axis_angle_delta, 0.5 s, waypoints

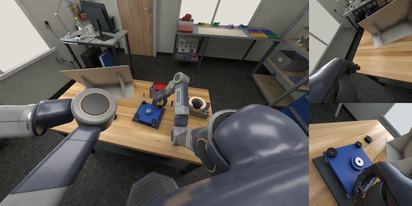R 476 -297 867, 1 0 -100, 42 91 0, 20, tips 16 28 124, 24 63 125, 6 64 124, -10 43 56, -22 41 51. L 468 274 1120, 0 0 -100, -100 -1 0, 96, tips 15 12 123, 21 -106 124, 4 -106 125, -13 -107 122, -28 -104 102. Base. Head -30 50. Camera 100 -39 1438, 56 -32 -76, -50 -87 0

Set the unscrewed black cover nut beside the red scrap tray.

right position: 0.1 0.0 0.0; rotation: 0.00 0.01 1.00 34.9; gripper: 0.5; thumb: -0.3 1.6 -0.5; index: -0.1 -0.7 -0.2; middle: 0.0 -0.6 -0.2; ring: 0.0 0.0 0.0; little: 0.1 -0.1 0.1
left position: 0.0 0.0 0.0
base: 0.0 0.0 0.0
